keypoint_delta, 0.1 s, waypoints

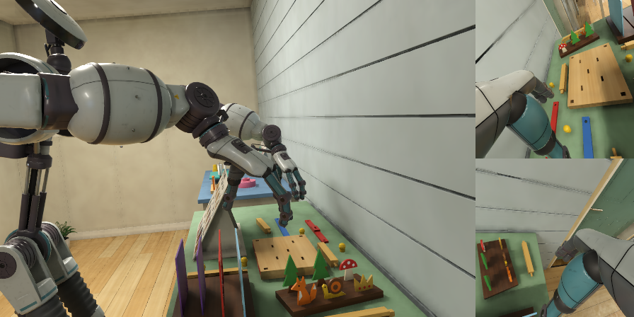R 21 201 797, 0 98 21, 85 11 -52, 119, tips 21 -13 152, 30 130 154, 6 130 155. L 172 320 1489, 0 100 0, -47 0 88, 119, tips 21 14 152, 30 -130 154, 6 -130 154. Base. Camera 1252, -1 11 99, 100 9 0

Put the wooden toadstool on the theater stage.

R521491529495505485500498491t500500500i500500500m500500500 L500498500501501501501500501t500500500i500500500m500500500 B499500500
